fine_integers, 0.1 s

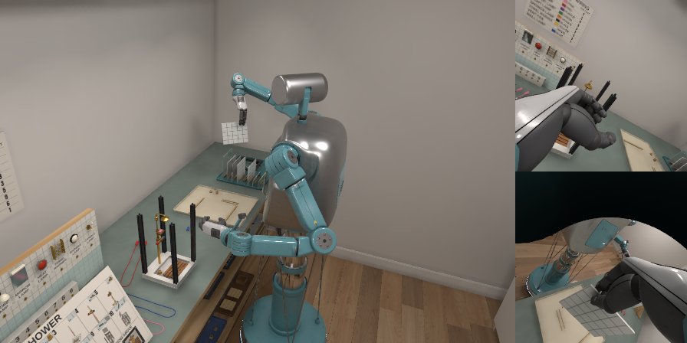R 417 -334 447, -2 5 -100, -51 86 5, 0, tips 16 40 124, 21 54 125, 4 54 124. L 268 315 281, 36 -89 -26, -93 -38 0, 31, tips 15 -23 125, 21 -70 125, 4 -70 125. Base. Camera -256 1418 1125, 28 -85 -46, -94 -34 6
41746,-33358,44651,8319,-30182,-845,0,1567,3964,12392,2126,5364,12543,366,5364,12449,26803,31513,28118,17137,-11517,13135,3130,1542,-2332,12466,2095,-6973,12518,432,-6952,12522,0,0,0

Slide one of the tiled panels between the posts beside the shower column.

41763,-33368,44674,8321,-30190,-847,0,1767,5367,11889,2052,4422,12186,466,4964,12249,26798,31514,28118,17136,-11517,13135,3112,1558,-2332,12471,2092,-6976,12519,429,-6926,12477,10,-17,0
